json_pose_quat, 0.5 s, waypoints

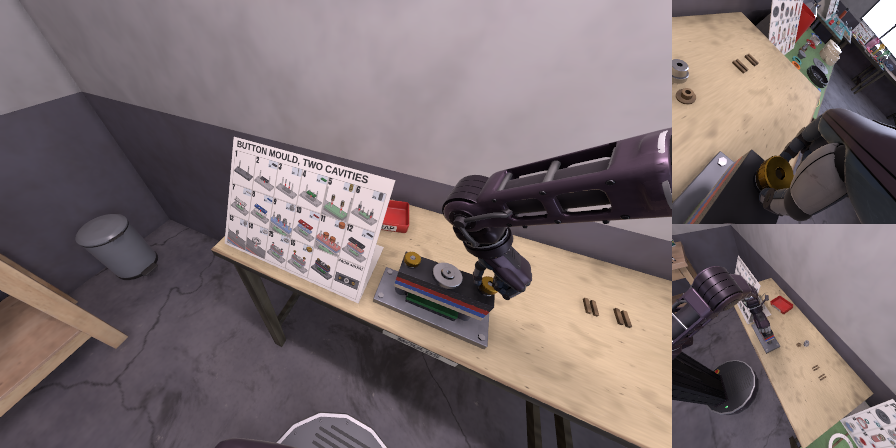R 459 -126 153, 1 0 -100, 2 -100 0, 15, tips 13 20 104, 13 59 105, 5 36 58, -8 34 52, -17 33 48. Base. Camera 124 33 561, 63 30 -72, 43 -90 0
{"arm": {"position": [0.459, -0.126, 0.153], "rotation": [0.001, -1.000, -0.009, -0.003], "gripper": 0.015, "thumb": [0.013, 0.020, 0.104], "index": [0.013, 0.059, 0.105], "middle": [0.005, 0.036, 0.058], "ring": [-0.008, 0.034, 0.052], "little": [-0.017, 0.033, 0.048]}, "base": [0.000, 0.000, 0.000]}

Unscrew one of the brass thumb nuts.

{"arm": {"rotation": [0.002, -0.995, -0.101, -0.002], "gripper": 0.000, "thumb": [0.014, 0.035, 0.100], "index": [0.014, 0.044, 0.101], "middle": [0.005, 0.038, 0.053], "ring": [-0.009, 0.035, 0.048], "little": [-0.018, 0.034, 0.043]}}
